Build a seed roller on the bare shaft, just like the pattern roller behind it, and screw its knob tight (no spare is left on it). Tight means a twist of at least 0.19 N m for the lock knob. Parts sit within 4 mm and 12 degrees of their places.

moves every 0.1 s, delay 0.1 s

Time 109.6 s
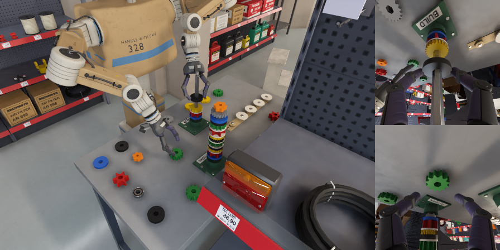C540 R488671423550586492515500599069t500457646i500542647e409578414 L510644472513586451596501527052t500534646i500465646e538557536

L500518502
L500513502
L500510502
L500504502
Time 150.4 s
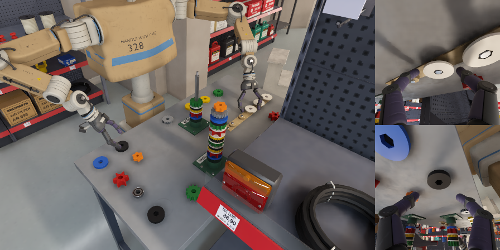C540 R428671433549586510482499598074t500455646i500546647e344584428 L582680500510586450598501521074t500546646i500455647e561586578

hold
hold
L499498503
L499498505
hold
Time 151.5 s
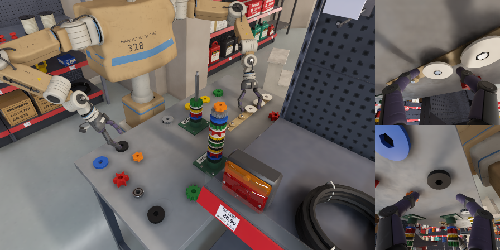C540 R428671433549586510482499598074t500455646i500546647e344584428 L582680501510586450598501521072t500545646i500456647e561586579

Li500507500
Lt500498499i500505499
Lt500495499i500510498
Lt500492499i500514498
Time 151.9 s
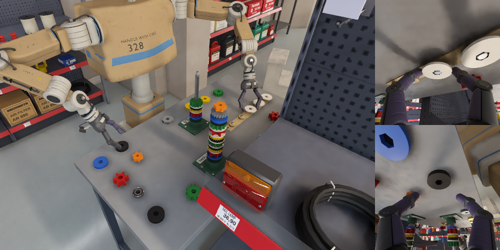C540 R428671433549586510482499598074t500455646i500546647e344584428 L582680501510586450598501521057t500536646i500463647e561586579

Lt500492499i500512498
Lt500490499i500514498
hold
Lt500490498
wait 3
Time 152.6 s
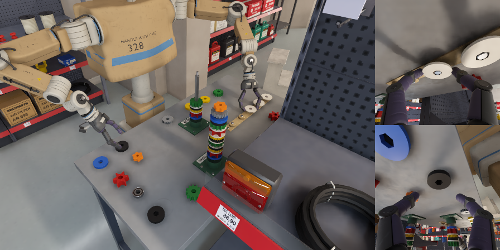C540 R428671433549586510482499598074t500455646i500546647e344584428 L582680501510586450598501521055t500536646i500464646e561586579

L500497501
L500496501
L500494501
L499492501
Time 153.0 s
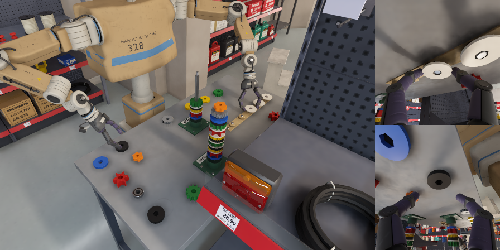C540 R428671433549586510482499598074t500455646i500546647e344584428 L582679501510586450598501521055t500535646i500464647e561586580

L500488501
L500484501
L497479500
L494475499e501484501
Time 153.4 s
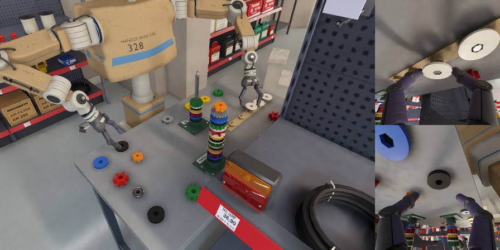C540 R428671433549586510482499598074t500455646i500546647e344584428 L582674501510586450598501521055t500535646i500464647e561583581

L488473497
L483471495
L477470493
L474468492500499500500
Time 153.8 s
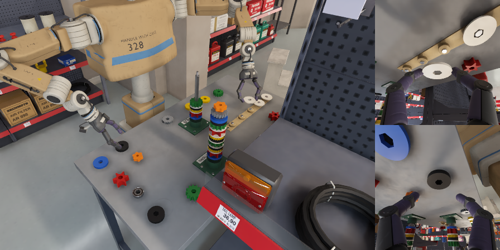C540 R429671433549586510482499598074t500455646i500546647e345584427 L576663499510586450598501521055t500535646i500464647e561577582

L472465491500498500500
L471464490
L471463489500499501500e495476487
L471463490501499501500
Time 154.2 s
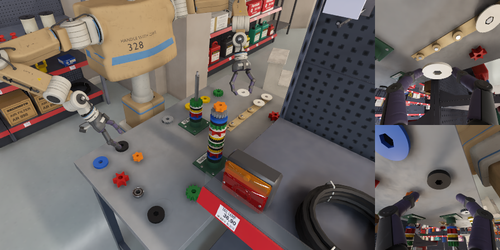C540 R428671433549586510482499598074t500455646i500546647e345584427 L565650495511586450597501523055t500535646i500464647e561570581

L470463491501498500500
L471464491500498500500
L471464490500498501500
L471464490
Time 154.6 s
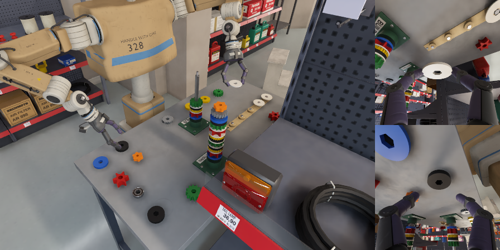C540 R428671433549586510482499598074t500455646i500546647e344584428 L555636491513586450597501525055t500535646i500464647e558559576

L470464490500498500500
L471464490500498500500
L471463490e482471483
L471463490500499500500
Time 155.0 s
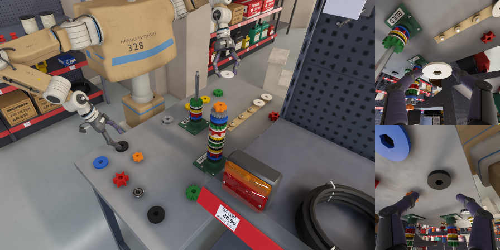C540 R428671433549586510482499598074t500455646i500546647e344584427 L541620486514586451596501528055t500535646i500464647e553549570

L470467490500498500500
L467471489
L463478488
L462486488
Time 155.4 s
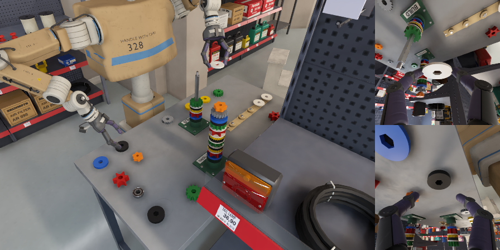C540 R428671433549586510482499598074t500455646i500546647e345584427 L528608481515586451595501530055t500535646i500464647e544538563

L464493488
L467497490500500501500
L472500492
L479502494
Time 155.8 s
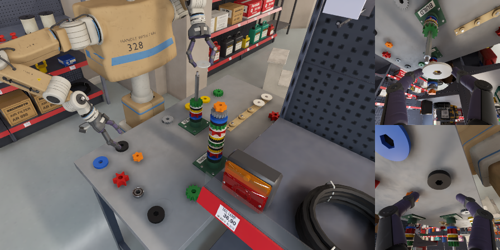C540 R428671433549586510482499598074t500455646i500546647e345584427 L514605476514586451595501531055t500535646i500464647e536534553

L486505497e489499488
L493507499
L498505501
L500502502
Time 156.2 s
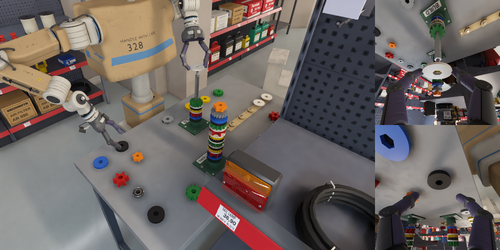C540 R428671433549586510482499598074t500455646i500546647e345584427 L509608474514586451595501531055t500535646i500464647e532534549

hold
hold
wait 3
L501499502
hold
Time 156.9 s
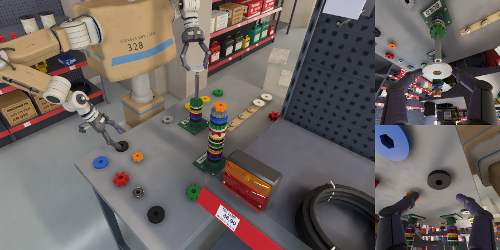C540 R428671433549586510482499598074t500455646i500546647e345584427 L509608474514586451595501530055t500535646i500464647e532534548

hold
hold
L500500502500499499500
L501502501
L501504500500499500500
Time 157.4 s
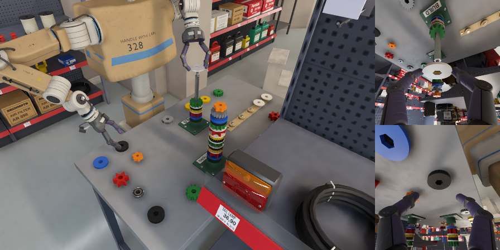C540 R428671433549586510482499598074t500455646i500546647e345584427 L509608474515586451595501531055t500535646i500464647e532534548

L501504500
L500504501
L500504502
L499504502
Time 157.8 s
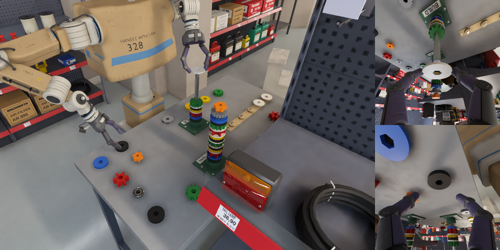C540 R428671433549586510482499598074t500455646i500546647e345584427 L510611473515586452595501532055t500535646i500464647e532535547

L500504502
L500504502
L500505502
L500505502
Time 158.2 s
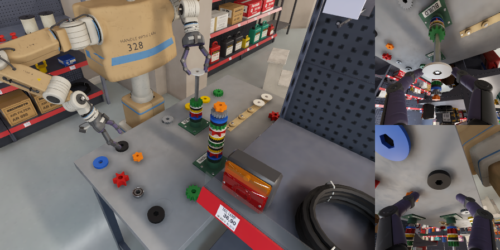C540 R428671433549586510482499598074t500455646i500546647e345584427 L510613473515586452595501532055t500535646i500464647e532536546

L500505502
L500504502
L500504502
L500504502
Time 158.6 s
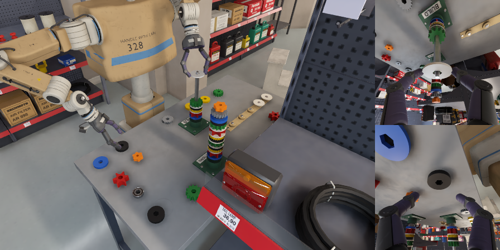C540 R428671433549586510482499598074t500455646i500546647e345584427 L510615473515586452595501532055t500535646i500464647e533538545

L500504502
L499503502
L499502502
hold
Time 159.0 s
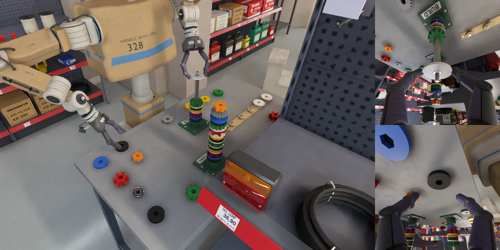C540 R428671433549586510482499598074t500455646i500546647e345584427 L510617473515586452595501532055t500535646i500464647e533539544

L500499502
hold
L500501502
L500506502
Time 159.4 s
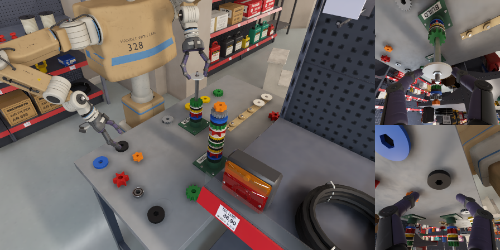C540 R428671433549586510482499598074t500455646i500546647e345584427 L510618473515586452595501532055t500535646i500464647e533539544

L500513502
L500519502
L500522502
L500523502
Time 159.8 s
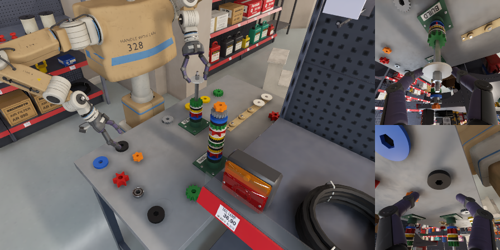C540 R428671433549586510482499598074t500455646i500546647e345584427 L510623473515586452595501532055t500535646i500464647e534542542

L500523502
L500524502e501513491
L500524503
L499523502
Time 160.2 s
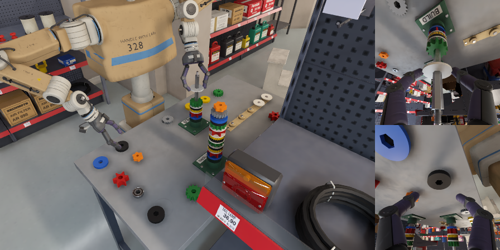C540 R428671433549586510482499598074t500455646i500546647e345584427 L510633473515586452595501532055t500535646i500464647e535548539

L499522502
L500520502
L500517502
L500513502
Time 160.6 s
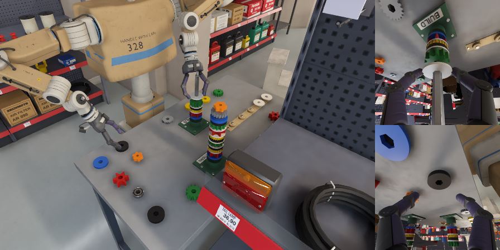C540 R428671433549586510482499598074t500455646i500546647e345584427 L510643473515586452595501532055t500535646i500464647e536554535

L500508502
hold
hold
hold
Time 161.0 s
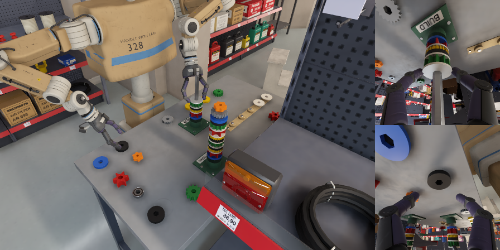C540 R428671433549586510482499598074t500455646i500546647e345584427 L510647473515586452595501532055t500535646i500464647e536557534

Lt500494499i500509499
Lt500499500i500502500
Lt500502500i500498500
Lt500504500i500496500
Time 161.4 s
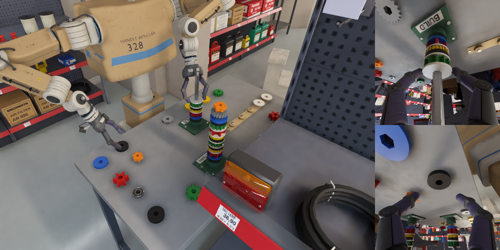C540 R428671433549586510482499598074t500455646i500546647e345584427 L510647473515586452595501532056t500536646i500463647e536557534

Lt500508500i500492500
Lt500509500i500492500
Lt500506500i500495500
Lt500502500
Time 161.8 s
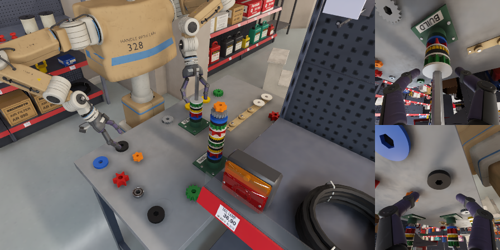C540 R428671433549586510482499598074t500455646i500546647e345584427 L510647473515586452595501532072t500545646i500456647e536557534

L499498503
L498496507
L497493512
L495489517
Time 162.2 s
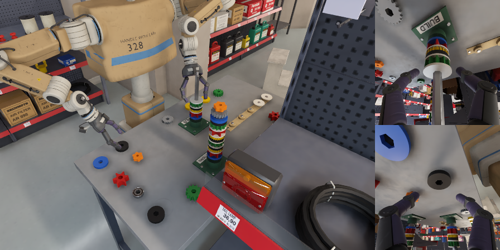C540 R428671433549586510482499598074t500455646i500546647e345584427 L509646475515586452595501532074t500546646i500455647e536557534

L493487521
L493487522
L493487522
L494487522e495483506
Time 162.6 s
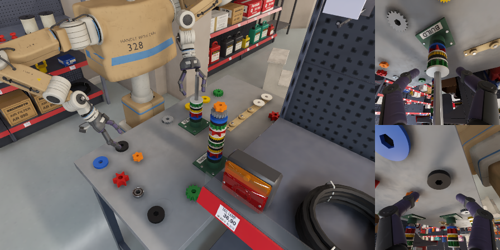C540 R428671433549586510482499598074t500455646i500546647e345584427 L507642483515586451595501532074t500546646i500455647e536552537

L495488519
L497493511
hold
hold
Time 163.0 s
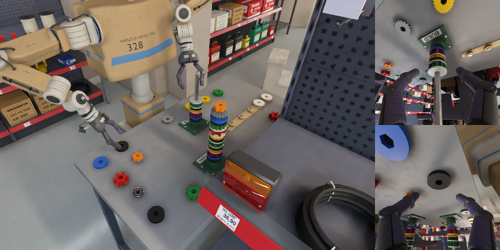C540 R428671433549586510482499598074t500455646i500546647e345584427 L505638488515586451595501532074t500546646i500455647e535547539

hold
hold
L499499502
L498499502
hold
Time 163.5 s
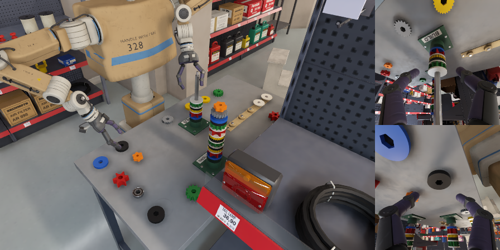C540 R428671433549586510482499598074t500455646i500546647e345584427 L505638488515586452595501532074t500546646i500455647e535547539

hold
hold
Re498506501 L500507508500501500500
L499516515500502500500
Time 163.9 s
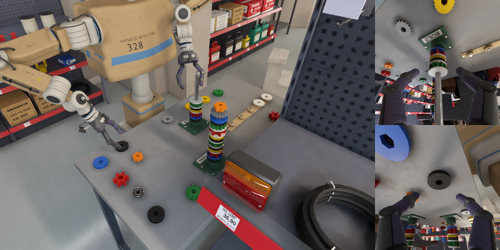C540 R428671433549586510482499598074t500455646i500546647e345584427 L505638488515586452595501532074t500546646i500455647e534547539

L499524522500507500500
L499527524499513500500
L499530525500516500500
L500528523500517500500
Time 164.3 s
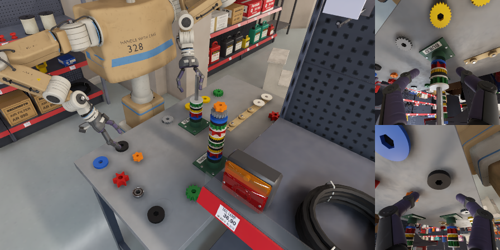C540 R428671433549586510482499598074t500455646i500546647e344585428 L504649497509586450598501519074t500546646i500455647e539555539

L499526522500517500500
L499526522500517500500
L499528522500516500500
L500530521499515500500
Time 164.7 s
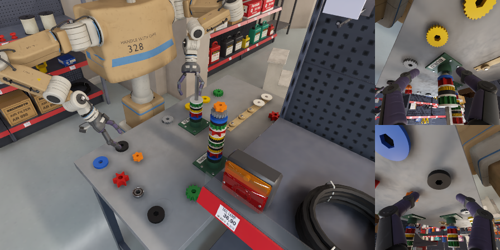C540 R428671433549586510482499598074t500455646i500546647e344585428 L503660505497586450600501496074t500546646i500455647e552571549

L500528516
L500521509500504500500
L499511503
hold
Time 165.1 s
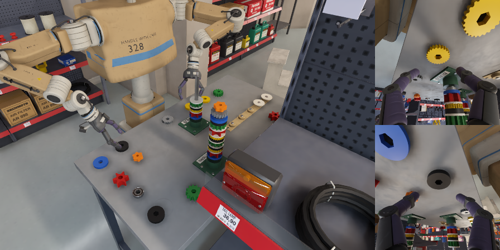C540 R428671433549586510482499598074t500455646i500546647e344585428 L503671510491586450599501485074t500546646i500455647e558589563

hold
hold
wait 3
L500498500
hold
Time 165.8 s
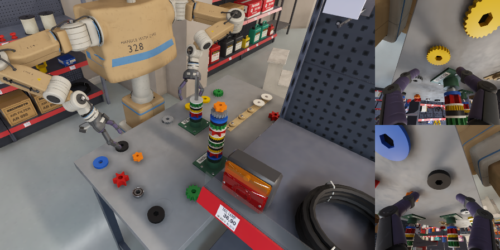C540 R428671433549586510482499598074t500455646i500546647e344585428 L503671510491586450599501485074t500546646i500455647e558590564

hold
hold
R500505502
R500511502
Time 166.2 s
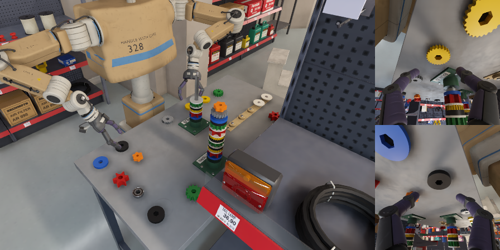C540 R428671433549586510482499598074t500455646i500546647e344585428 L503671510491586450599501485074t500546646i500455647e558590564

R501517502
R501518502
R500517503
R499514502e506506497
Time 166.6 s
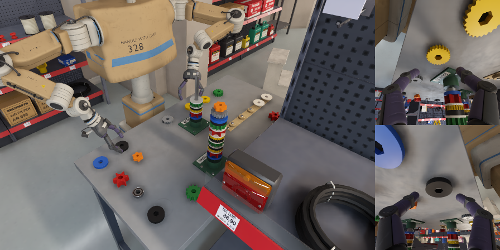C540 R429679434549587510482499598074t500455646i500546647e347586425 L503671510491586450599501485074t500546646i500455647e558590564

R500507501
hold
hold
Rt500499500
Rt500505500i500494500
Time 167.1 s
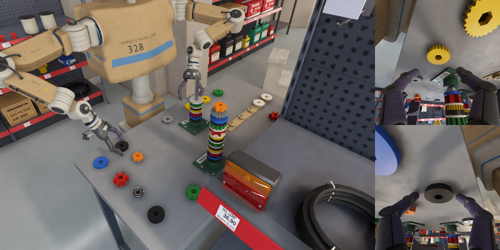C540 R429682434549586510482499598074t500455646i500546647e349588424 L503671510491586450599501484074t500546646i500455647e558590564

Rt500511500i500488500
Ri500488500
Rt500512500i500488500
Rt500502500i500497500
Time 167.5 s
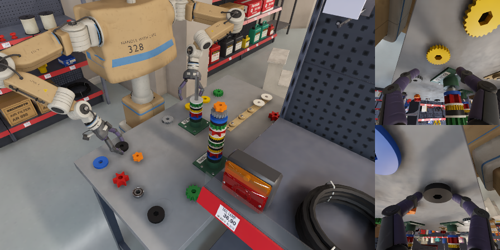C540 R429682433550586509482500598056t500463646i500536647e349588424 L503671510491586450599501485074t500546646i500455647e558590564

Rt500505499i500493499
Rt500508498i500488498
Rt500510498i500487497
Rt500511498i500486497
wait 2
R499498502
R499497502
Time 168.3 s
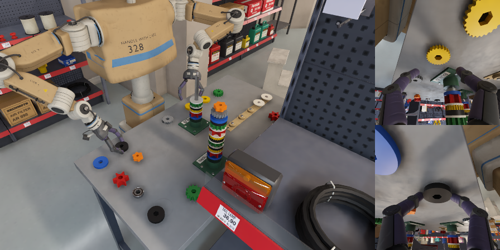C540 R429682433550586510482499598052t500465646i500534646e349588424 L503671510491586450599501485074t500546646i500455647e558590564

R500495502
R500492502
R500487501
R500483501
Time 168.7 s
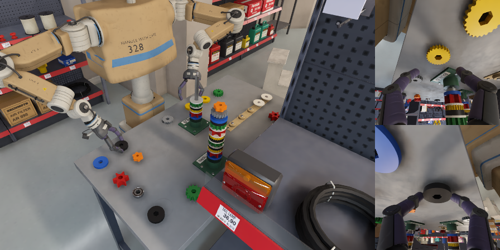C540 R429680434549586510482499598052t500465646i500534646e348587425 L503671510491586450599501484074t500546646i500455647e558590564

R504480502
R508479502
R517479502
R525480502
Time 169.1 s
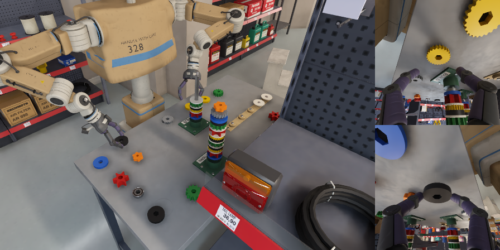C540 R431672434549586510482499598052t500465646i500534646e346586426 L503671510491586450599501484074t500546646i500455647e558590564

R532482503500502500500
R537481503500503500500
R540481504500504500500
R542480503499505500500
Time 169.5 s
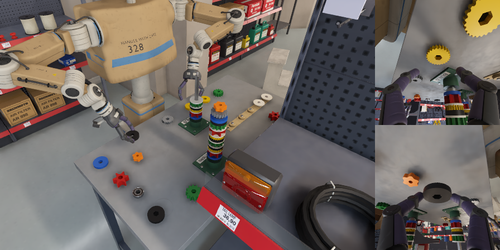C540 R444665434549587509485499599052t500465646i500534646e358584419 L503671510491586450599501485074t500546646i500455647e558590564

R544479503499506500500
R544478503500506500500
R542477505500506499500
R540475506500507499500
